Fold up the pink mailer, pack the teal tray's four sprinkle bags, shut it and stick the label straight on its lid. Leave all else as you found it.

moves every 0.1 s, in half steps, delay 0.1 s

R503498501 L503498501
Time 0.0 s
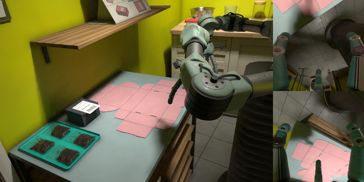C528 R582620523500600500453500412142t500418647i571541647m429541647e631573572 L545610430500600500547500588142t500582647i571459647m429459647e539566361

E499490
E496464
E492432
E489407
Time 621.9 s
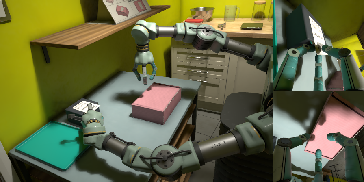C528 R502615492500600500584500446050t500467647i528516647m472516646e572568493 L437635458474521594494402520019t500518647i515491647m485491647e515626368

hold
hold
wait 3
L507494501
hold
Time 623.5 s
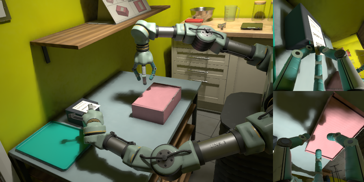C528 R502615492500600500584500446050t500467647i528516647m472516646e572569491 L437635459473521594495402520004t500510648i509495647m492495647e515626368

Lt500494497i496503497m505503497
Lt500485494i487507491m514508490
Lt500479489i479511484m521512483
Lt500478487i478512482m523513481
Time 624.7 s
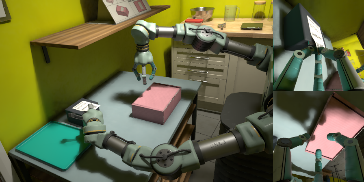C528 R502615492500600500584500446050t500467647i528516647m472516646e572569491 L437635459474521594495402520000t500508646i506498645m495497646e515626369

L507480496
L509478495
L509478495
L508482498
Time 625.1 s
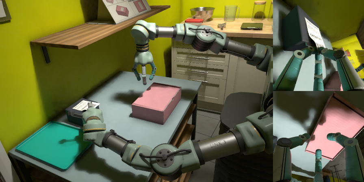C528 R502615492500600500584500446050t500467647i528516647m472516646e572569491 L438632458473521594494402520000t500507646i506498645m495497646e515625367

L507488501
L505490502
hold
hold
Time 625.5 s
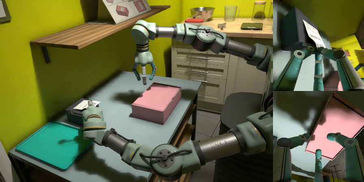C528 R502615492500600500584500446050t500467647i528516647m472516646e572569491 L438630458473521594494402520000t500507646i506498645m495497646e515624366

hold
L512488498
L523480497
L535472493
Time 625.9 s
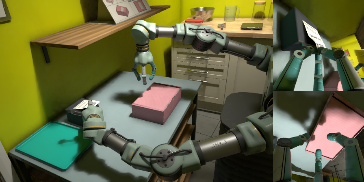C528 R502615492500600500584500446050t500467647i528516647m472516646e572569491 L439629458474521594495402520000t500507646i506498645m495497646e515624366

L545468491
L552468490e506486449
L555470493
L556472494
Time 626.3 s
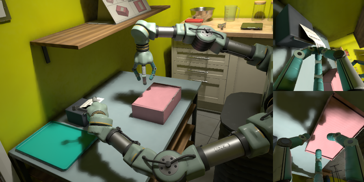C528 R502615492500600500584500446050t500467647i528516647m472516646e572569491 L445625457473521594495402520000t500507646i506498645m495497646e516622357

L555476497
L556478499
L558482502
L561484503
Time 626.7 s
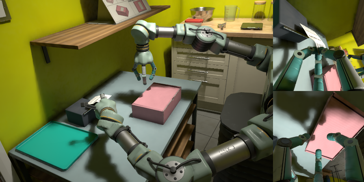C528 R502615492500600500584500446050t500467647i528516647m472516646e572569491 L455621456473521594495402520000t500507646i506498645m495497646e518619348

L565486503
L567486502
L565486503
L556490503
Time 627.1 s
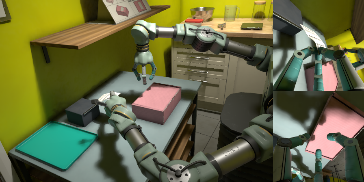C528 R502615492500600500584500446050t500467647i528516647m472516646e572569491 L467619456473521594495402520000t500507646i506498645m495497646e520615340

L543494504
L527496504
L514496501
hold
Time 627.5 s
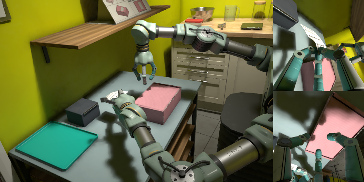C528 R502615492500600500584500446050t500467647i528516647m472516646e572569491 L473618456473521594495402520000t500507646i506498645m495497646e521613338

hold
hold
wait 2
L505496504
hold
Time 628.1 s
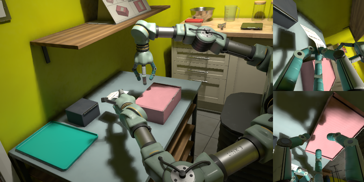C528 R502615492500600500584500446050t500467647i528516647m472516646e572569491 L473618456473521594495402520000t500507646i506498645m495497646e521613337

hold
hold
hold
Le496486502
Re494510494 Le496468500
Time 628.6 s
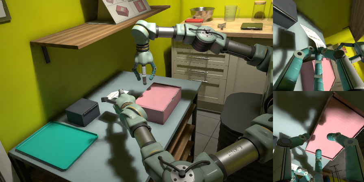C528 R502615492500600500584500446050t500467647i528516647m472516646e572569491 L474618456474521594495402520000t500507646i506498645m495497646e521613338

Le496458500
Le496456502
Le496460505
Re495508491 Le496464505
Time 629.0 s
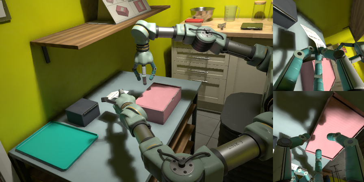C528 R502615492500600500584500446050t500467647i528516647m472516646e572569491 L473618456474521594495402520000t500507646i506498645m495497646e520604337

Le497470506
hold
Le499480507
hold
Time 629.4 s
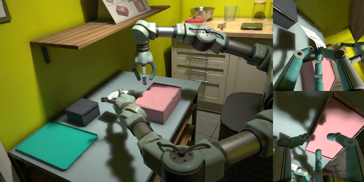C528 R502615492500600500584500446050t500467647i528516647m472516646e572569491 L473618456474521594494402520000t500507646i506498645m495497646e520599337

Le498484508
hold
hold
Le498494508
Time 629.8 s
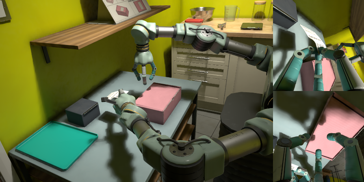C528 R502615492500600500584500446050t500467647i528516647m472516646e572569491 L473618456473521594495402520000t500507646i506498645m495497646e520596338

hold
hold
Le498496508
hold
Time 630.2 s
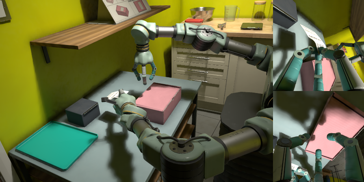C528 R502615492500600500584500446050t500467647i528516647m472516646e572569491 L474618456474521594495402520000t500507646i506498645m495497646e520594338

hold
L515498499
L528498496
L545502496
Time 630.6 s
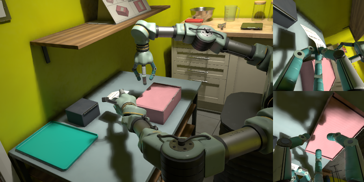C528 R502615492500600500584500446050t500467647i528516647m472516646e572569491 L475618456473521594495402520000t500507646i506498645m495497646e520593338

L557504496
L565504499e507496487
L566502500
L564502504
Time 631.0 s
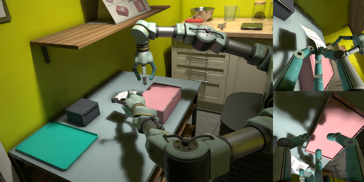C528 R502615492500600500584500446050t500467647i528516647m472516646e572569491 L484619456473521594495402520000t500507646i506498645m495497646e522591335

L563502507
L563502511
L562502514500498500500
L560504518e493506513
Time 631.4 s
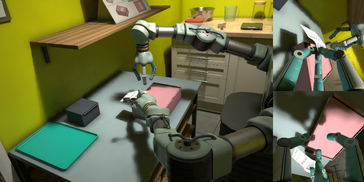C528 R502615492500600500584500446050t500467647i528516647m472516646e572569491 L495620457473521594495402520000t500507646i506498645m495497646e523590334

L556504520
L557506521
L560504522
L561504528
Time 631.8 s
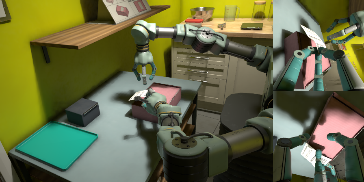C528 R502615492500600500584500446050t500467647i528516647m472516646e571570490 L507622461472521594494402520000t500507646i506498645m495497646e521591337

L559504534
L554504537
L549504539
L546504543
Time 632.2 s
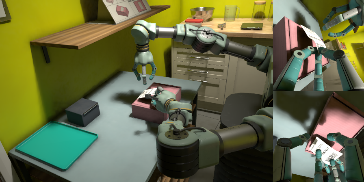C528 R502615492500600500584500446050t500467647i528516647m472516646e571570490 L515623466472521594494402520000t500507646i506498645m495497646e518591343

L543502545
L536502542
L530500534
L518500520
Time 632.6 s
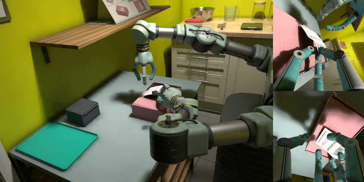C528 R502615492500600500584500446050t500467647i528516647m472516646e571570490 L522624473472521594494402520000t500507646i506498645m495497646e515592354

L509498509
hold
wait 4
L500498500500498500500
hold
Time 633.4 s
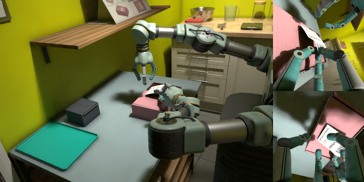C528 R502615492500600500584500446050t500467647i528516647m472516646e571570490 L523624475473521594494402520000t500507646i506498645m495497646e514593358

hold
hold
R509502500 L503498501498500501500
R509508500498498501500 L504498503496500502500
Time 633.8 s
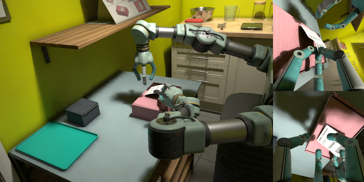C528 R502615492500600500584500446050t500467647i528516647m472516646e571570490 L523624475472521594494402520000t500507646i506498645m495497646e514593358

R507514501498496501500 L504498503495498503500
R507520501500494500500 L505500504495496503500
R506524499500494500500 L505500504493496504500
R508524498500494500500 L505500504493496504500
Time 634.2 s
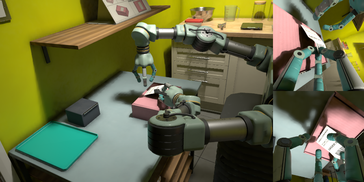C528 R502618492500600500586500448050t500467647i528516647m472516646e572570493 L523625475470523593495403523000t500507646i506498645m495497646e514591359

R509524500500494500500 L504502503495496503500
R509524500500494500500 L504506503
R507520501500494500500 L504508503498498501500
R504516500 L504510503
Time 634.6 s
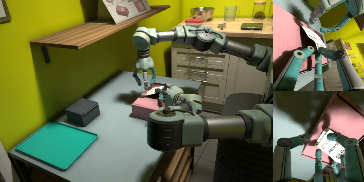C528 R502623492500600500588500452050t500467647i528516647m472516646e573571497 L523626476468525591496403525000t500507646i506498645m495497646e513590362

hold
hold
R507498501
R507498501
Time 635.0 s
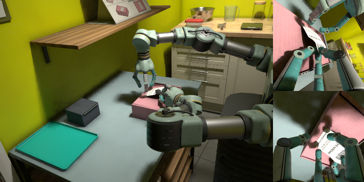C528 R502625492500600500588500453050t500467647i528516647m472516646e573571497 L523627476468526591496403526000t500507646i506498645m495497646e513591362

hold
hold
R504502500 L504498500
R506506499 L504500500
R505510497 L504502500
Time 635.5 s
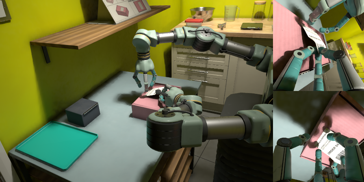C528 R502625492500600500588500453050t500467647i528516647m472516646e573571497 L523627476468526591496403526000t500507646i506498645m495497646e513591362

R506512499 L504504498
R505514497
R506514499 L504502500
R504514500
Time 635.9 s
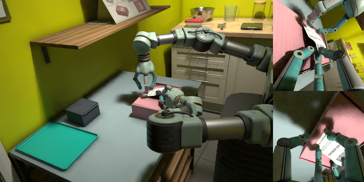C528 R503628492501600500588500453050t500467647i528516647m472516646e573572498 L523628476468526591496403526000t500507646i506498645m495497646e513592362

R504514500
R504516500
R505516502
R504514503
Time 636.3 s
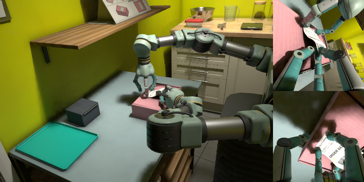C528 R503631492500600500588500453050t500467647i528516647m472516646e573573499 L524628476468526591496403526000t500507646i506498645m495497646e513592362

R504510503
hold
hold
Rm500500501 Lt500485491i483509488m517510487
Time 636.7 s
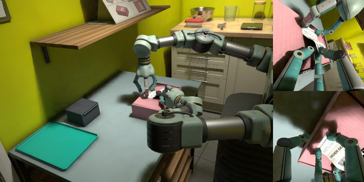C528 R503631492500600500588500453050t500467647i528516646m471517646e573574500 L524628476467526591496403526000t500507646i506497645m495497646e513592363

L503494501t500495498i494503497m506504497
L504494500t500501500i501500500m499500500
L504494498t500502500i502499500m498499500
Ri501501501 L507496496500502500500t500503499i502499499m497499499
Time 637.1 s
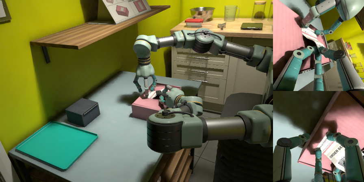C528 R503631492500600500588500453050t500467647i528516646m472517646e573574500 L524628476468526591496403526000t500509647i507496646m495496647e513592363

L511496494t500504499i503498499m496498499
L517496489500506500500t500510500i508496500m489495500
L523494483500506500500i509495501m488496500
Rm500499501 L525494479500508500500t500505500i506497501m488498500
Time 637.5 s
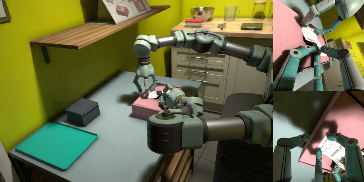C528 R503631492501600500588499453050t500467647i528518646m472518646e573574500 L525628475469526592497403526015t500517646i513493646m490489646e513592361

L527496478500508500500i502499501m490500500
Ri502499501m499498501 L525498479500508500500m492501500
Rm498498501 L522498481500506500500m496501500
L519498481500506500500m499501500
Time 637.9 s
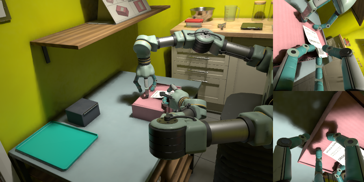C528 R503631492500600500588500453049t500467647i528517646m473517646e573574500 L529627471473525593498403526026t500519646i517491647m478489646e514592357

L517496482500506500500m501501500
L512496484500506500500m502501500
Ri502500502m497498502 L509496488m503501500
Ri503500502 Lm504500500
